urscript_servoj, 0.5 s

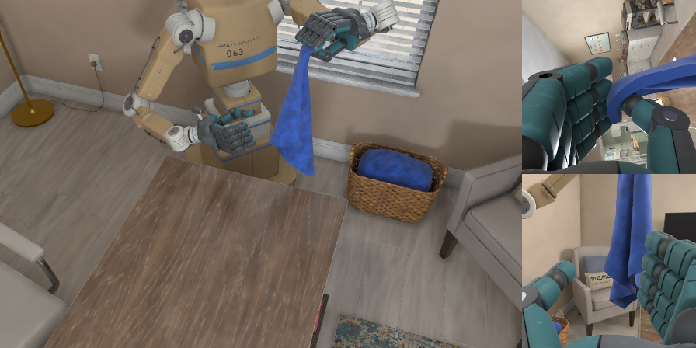R joints 6 42 109 144 -43 1, 537 -200 986, 48 82 32, 86 -51 1, 87, tips 0 -58 180, 43 54 183, 14 54 183, -14 54 183, -43 54 183. L joints 93 23 49 101 -81 -53, 683 -55 1352, 5 -100 -5, 16 6 -99, 0, tips 0 18 181, 43 -6 184, 14 -6 184, -14 -6 184, -43 -6 184. Torso joints 366. Camera 1728 -751 2145, -61 31 -73, 45 89 0
servoj([0.1061, 0.7244, 1.8947, 2.5197, -0.7587, 0.0260]) # right
rq_move(113) # right
set_thumb([0.000, -0.058, 0.180]) # right
set_index([0.043, 0.054, 0.183]) # right
set_middle([0.014, 0.054, 0.183]) # right
set_ring([-0.014, 0.054, 0.183]) # right
set_little([-0.043, 0.054, 0.183]) # right
servoj([1.6183, 0.4067, 0.8466, 1.7694, -1.4085, -0.9176]) # left
rq_move(255) # left
set_thumb([0.000, 0.018, 0.181]) # left
set_index([0.043, -0.006, 0.184]) # left
set_middle([0.014, -0.006, 0.184]) # left
set_ring([-0.014, -0.006, 0.184]) # left
set_little([-0.043, -0.006, 0.184]) # left
set_torso([0.366])

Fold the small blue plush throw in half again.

rq_move(114) # right
set_index([0.043, 0.054, 0.184]) # right
set_middle([0.014, 0.055, 0.183]) # right
set_little([-0.043, 0.054, 0.184]) # right
servoj([1.5503, 0.4190, 1.0684, 1.5781, -1.3248, -1.1420]) # left
rq_move(254) # left
set_thumb([0.000, -0.010, 0.167]) # left
set_index([0.043, 0.005, 0.179]) # left
set_middle([0.014, 0.005, 0.179]) # left
set_ring([-0.014, 0.005, 0.179]) # left
set_little([-0.043, 0.005, 0.179]) # left
